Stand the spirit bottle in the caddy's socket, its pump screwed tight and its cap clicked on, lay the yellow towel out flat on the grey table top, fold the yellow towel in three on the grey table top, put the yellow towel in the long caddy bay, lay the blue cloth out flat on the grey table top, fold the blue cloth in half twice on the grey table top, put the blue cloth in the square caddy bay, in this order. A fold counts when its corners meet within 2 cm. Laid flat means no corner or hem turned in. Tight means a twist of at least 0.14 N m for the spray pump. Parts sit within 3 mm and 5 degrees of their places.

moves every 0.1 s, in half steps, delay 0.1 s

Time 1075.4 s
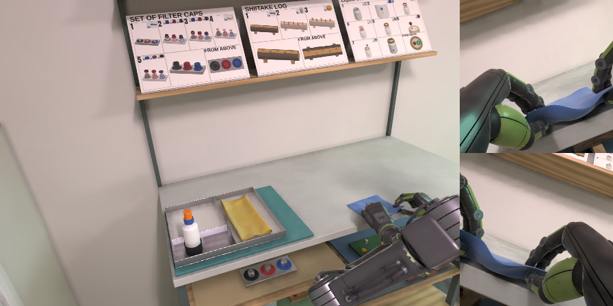C524 R641666474440554559482419556000t516541622i523556625m507556624r490541557l479541552e746659406 L616666466517565574522571433000t516460623i524444625m506445624r490459557l479459552e548652374

Rt501511496r499501499l500501499 Lr500499499
Rr499501499 Lt501487495
R500498500t501512496 L500498500i499508497r500499499
R499492504497500500500m500495498 L499492504497500500500r500499499
R497484508493500498500r500501500 L497484508496500499500
R496474513489500497500 L496476513493500498500
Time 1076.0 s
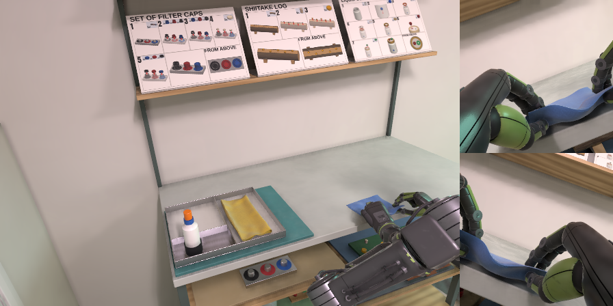C524 R641665475440555558482420557000t516541623i523556625m506555624r490543556l478542551e746659406 L616665467517566573522570432000t516460623i524444625m506445624r490457556l478458551e548652374

R496470515485500496500i499492497 L496470515490500498500
R494464520483500494500 L494466520487500496500
R494462523482500493500 L490466524487500496500e490476535
R492460527480500494500 L490464527486500494500
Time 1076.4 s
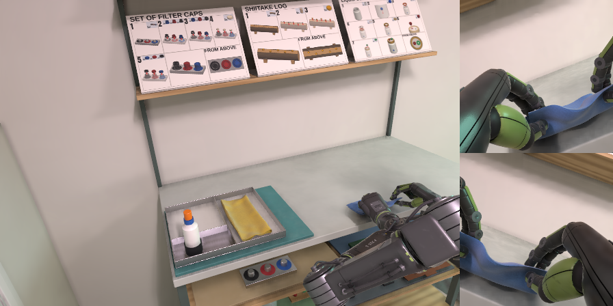C524 R640659479442563552479428566000t516541623i524556625m506555624r490543556l478542551e746656416 L615659471519571568524564427000t516460623i524444625m506445624r490457556l478458551e546649379

R491462528477498494500m499494497 L490464527483500494500
R490462530476498493500 L490462527480500494500
R490464530476500493500 L490462527480500494500
R490466527478500491500m500494498 L490464527480500494500
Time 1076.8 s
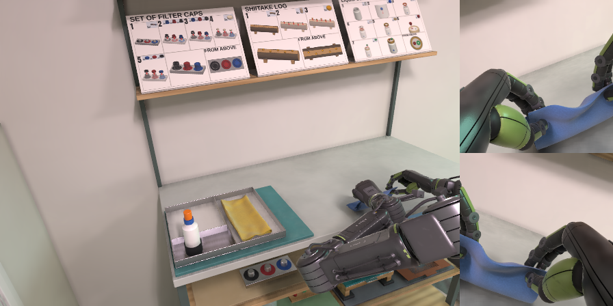C524 R638652485446574540475441576000t516541623i524556625m506555624r490543556l478542551e745650431 L613652477522578558526553419000t516460623i524444625m506445624r490457556l478458551e544643387

R490468524478500491500 L490466527480500494500e494460542
R491468522476500493500 L491468525480500494500
R491470522476500493500t501513495 L490468524479500493500
R490470521476500493500 L488472522479500493500
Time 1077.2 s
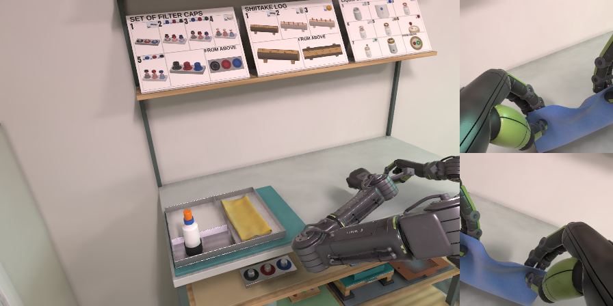C524 R636646490450583526472456586000t516540623i524556625m506555624r490543556l478542551e739643444 L611646482526585546528539412000t516460623i524444625m506445624r490457556l478458551e543635396

R490470521476500493500 L488470520480500494500
R490470515476500493500 L490472515480500494500
R490472513476500493500e470466541 L489474511479500493500
R489474508476500493500 L487476507479500493500
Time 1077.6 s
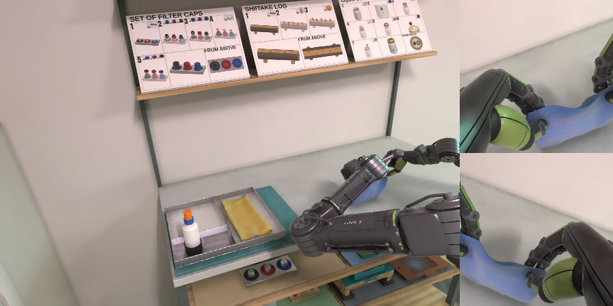C524 R634640494455589510470474592000t516541623i524556625m506555624r490543556l478542551e733637453 L609640486530590532530523407000t516460623i524444625m506445624r490457556l478458551e543628403

R489476505476500493500 L487478504479500493500
R487478501478500491500 L489478503480500494500
R489480500480500491500 L489480500482500495500
R490484501485500496500 L490484498485500496500
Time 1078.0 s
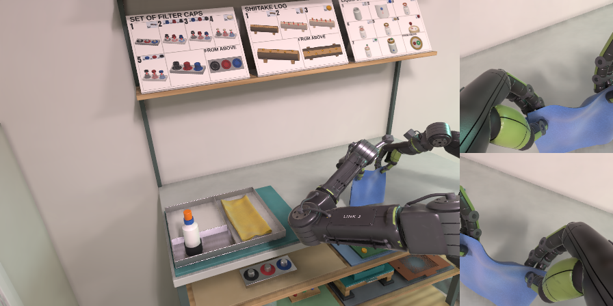C524 R632636495461592494469493595000t516541623i524556625m506555624r490543556l478542551e726631460 L606636487535592518531507405000t516460623i524444625m506445624r490457556l478458551e543623407

R493488501489500497500 L493488498489500497500
R496492499 L496492499
R500496497499500499500
R500498497
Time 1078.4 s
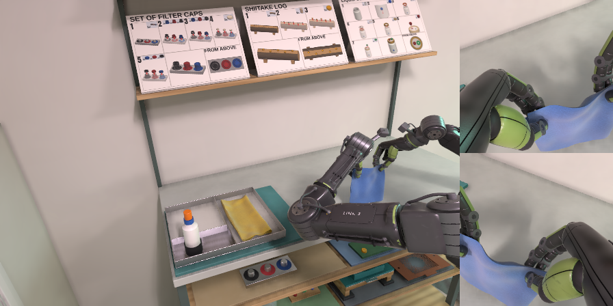C524 R630634495463592488469500595000t516541623i524556625m506555624r490543556l478542551e721628463 L605634487537592512531500405000t516460623i524444625m506445624r490457556l478458551e543620408

hold
L501498499
hold
hold
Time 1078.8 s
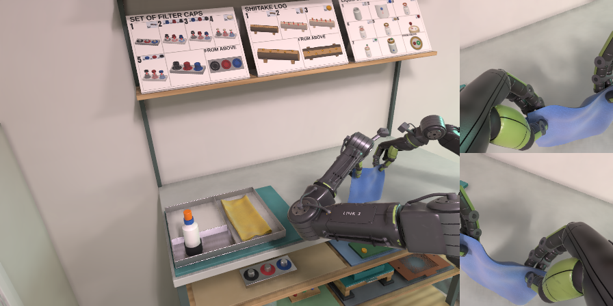C524 R630634495463592488469500595000t516541623i524556625m506555624r490543556l478542551e721628463 L605634487537592512531500405000t516460623i524444625m506445624r490457556l478458551e543620408

hold
hold
hold
R501496499 L500494497
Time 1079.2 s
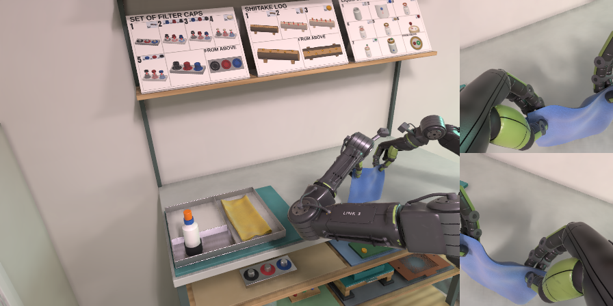C524 R630634495463592488469500595000t516541623i524556625m506555624r490543556l478542551e721628463 L605634487537592512531500405000t516460623i524444625m506445624r490457556l478458551e543620408

R501484499e503484500 L500482497e497480500
R501466499e501466501 L501466499e497464500
R500450497e499456501 L501452499e500456503
R500448497e496456501 L501450496e501456504
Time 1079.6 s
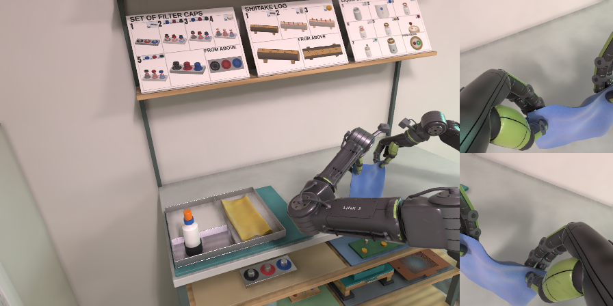C524 R630629495463592488469500595000t516541623i524556625m506555624r490543556l478542551e721625464 L605629487537592512531500405000t516460623i524444625m506445624r490457556l478458551e542616408

R500450497e497456503 L500450497e501456501
R500458497e500460500 L500458497e500460500
R500472497e503466494 L500472497e500466497
L500488497
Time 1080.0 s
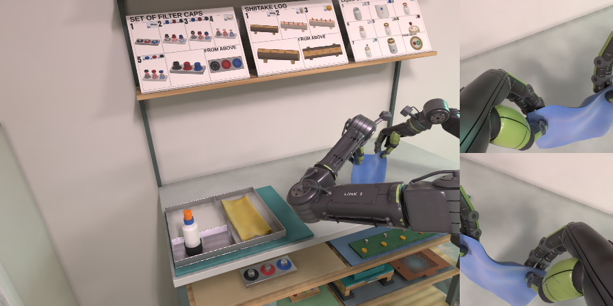C524 R630620495463592488469500595000t516541623i524556625m506555624r490543556l478542551e721615464 L605620487537592512531500405000t516460623i524444625m506445624r490457556l478458551e542606409

hold
hold
hold
hold
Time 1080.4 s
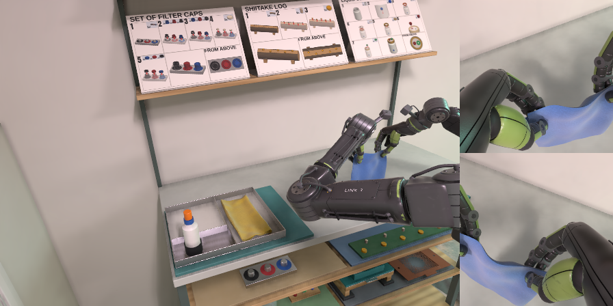C524 R630619495463592488469500595000t516541623i524556625m506555624r490543556l478542551e721613463 L605620487537592512531500405000t516460623i524444625m506445624r490457556l478458551e542604408

hold
R501496499
L501498499 B500502500
B501507500
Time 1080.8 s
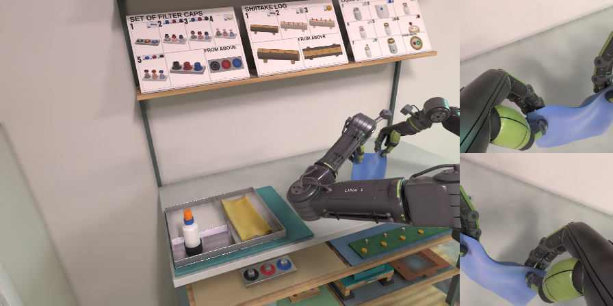C524 R630619495463592488469500595000t516541623i524556625m506555624r490543556l478542551e721613463 L605619487537592512531500405000t516460623i524444625m506445624r490457556l478458551e542604408

B502513500
B503519500
B504525500
B505531500
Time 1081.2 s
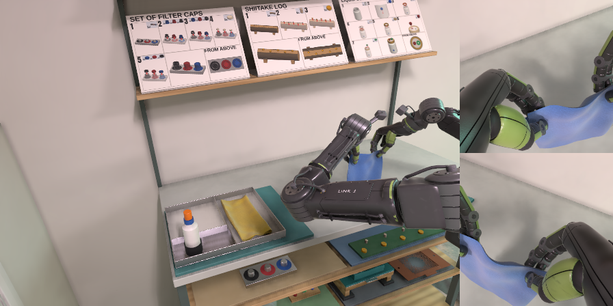C524 R625619494463592488469500595000t516541623i524556625m506555624r490543556l478542551e716613462 L599619486536592512531500405000t516460623i524444625m506445624r490457556l478458551e537604407

B506536499
B507541499
B507546499
B508550500
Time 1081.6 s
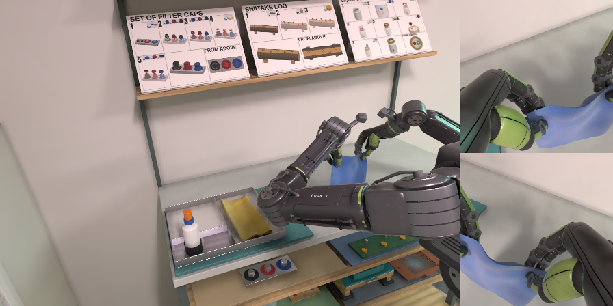C524 R608619491463592488469500595000t516541623i524556625m506555624r490543556l478542551e701613460 L583619483537592512531500405000t516460623i524444625m506445624r490457556l478458551e522604405

B508554500
B509558500
B510561499
B510563499
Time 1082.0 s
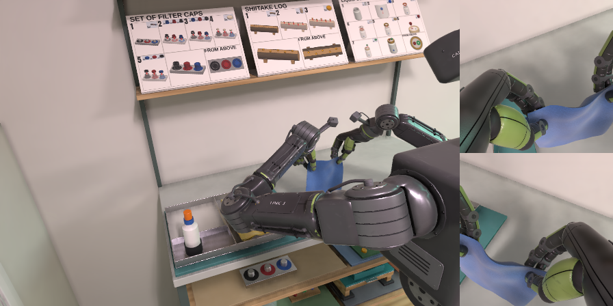C524 R584619487463592488469500595000t516541623i524556625m506555624r490543556l478542551e678613456 L559619479537592512531500405000t516460623i524444625m506445624r490457556l478458551e499604401

B510565499
B510567499
B511568499
B511568500
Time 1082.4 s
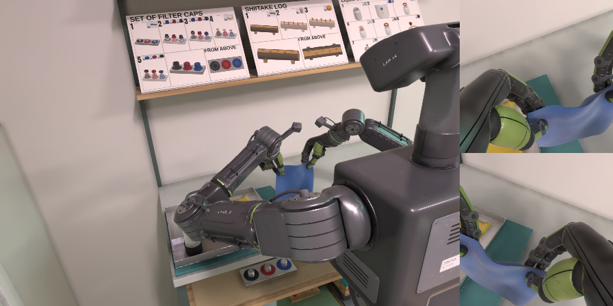C524 R556619482463592488470500595000t516541623i524556625m506555624r490543556l478542551e651613451 L531619474537592512530500405000t516460623i524444625m506445624r490457556l478458551e471604397

B511567500
B510567499
B510566499
B510564499
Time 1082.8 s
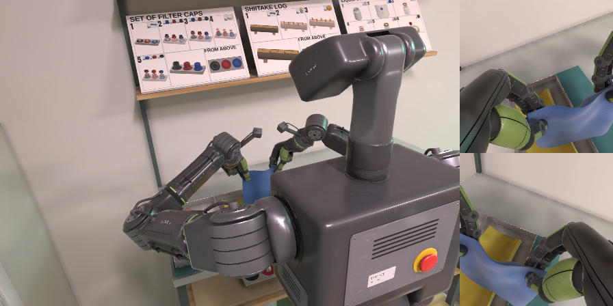C524 R527619478463592488470500595000t516541623i524556625m506555624r490543556l478542551e622613446 L502620470537592512530500405000t516460623i524444625m506445624r490457556l478458551e442604392

B510561500
B509558500
B508555500
B508551499
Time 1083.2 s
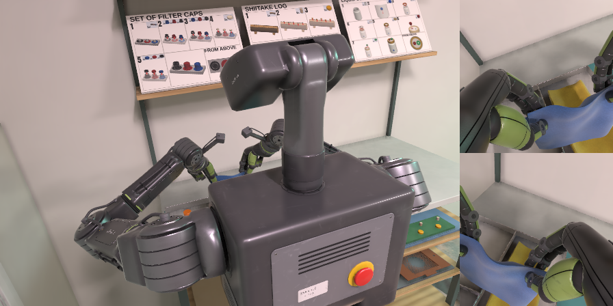C524 R501619473463592488470500595000t516541623i524556625m506555624r490543556l478542551e595613442 L475619465537592512530500405000t516460623i524444625m506445624r490457556l478458551e415604388

B508546499
B507541499
B505536500
B505531500
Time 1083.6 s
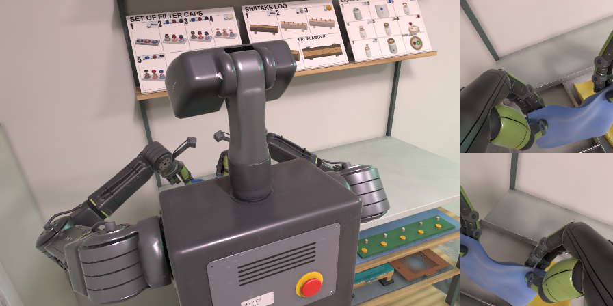C524 R481619470463592488470500595000t516541623i524556625m506555624r490543556l478542551e575613438 L456620462537592512530500405000t516460623i524444625m506445624r490457556l478458551e395604385

B504526500
B503520500
B502514500
B501507500
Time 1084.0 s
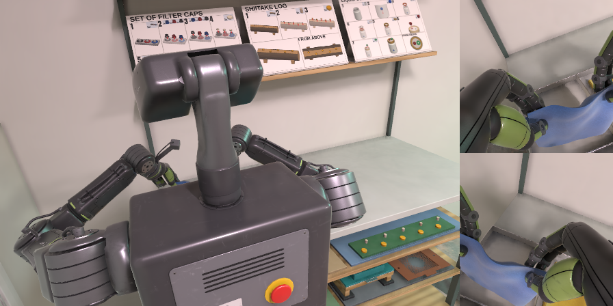C524 R471619469463592488470500595000t516541623i524556625m506555624r490543556l478542551e563613436 L445619461537592512530500405000t516460623i524444625m506445624r490457556l478458551e384604383

hold
hold
hold
hold
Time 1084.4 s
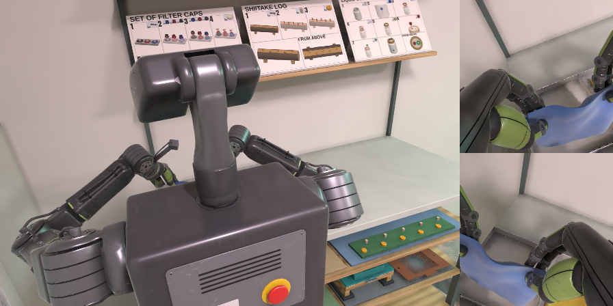C524 R471619469463592488470500595000t516541623i524556625m506555624r490543556l478542551e562613436 L445619461537592512530500405000t516460623i524444625m506445624r490457556l478458551e382604383

hold
hold
hold
hold
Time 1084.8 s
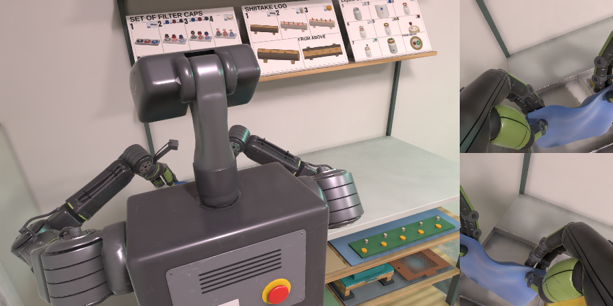C524 R470619469463592488470500595000t516541623i524556625m506555624r490543556l478542551e561613436 L445619461537592512530500405000t516460623i524444625m506445624r490457556l478458551e382604383

hold
hold
hold
hold
hold
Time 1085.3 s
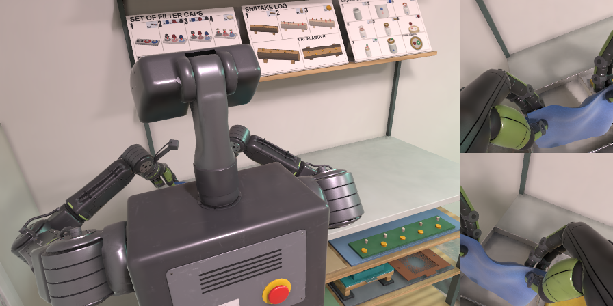C524 R471619469463592488470500595000t516541623i524556625m506555624r490543556l478542551e561613436 L445619461537592512530500405000t516460623i524444625m506445624r490457556l478458551e382604383

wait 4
R501504499 L500504497
R501510499499500499500 L500510497499500499500
R500516497496500499500 L497516497497500500500
R500520497 L496520499496500499500
